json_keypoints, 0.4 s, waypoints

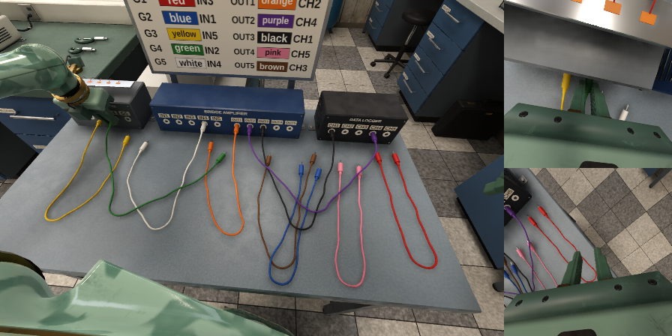R 464 -319 153, 33 -8 -94, -23 -97 0, 23. L 473 571 54, 33 9 -94, 25 -97 0, 11. Base. Head 19 53. Camera 149 25 472, 56 20 -80, 33 -94 0
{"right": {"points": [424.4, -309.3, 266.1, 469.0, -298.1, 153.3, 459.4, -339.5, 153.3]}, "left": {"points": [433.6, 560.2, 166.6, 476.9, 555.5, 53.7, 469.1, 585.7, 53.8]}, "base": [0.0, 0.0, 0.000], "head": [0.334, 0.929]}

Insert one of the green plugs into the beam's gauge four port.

{"right": {"points": [424.1, -309.8, 266.1, 468.8, -298.5, 153.3, 459.1, -339.9, 153.3]}, "left": {"points": [431.7, 559.9, 167.0, 477.0, 548.3, 54.2, 465.8, 592.0, 54.2]}, "base": [0.1, 0.0, 0.000]}
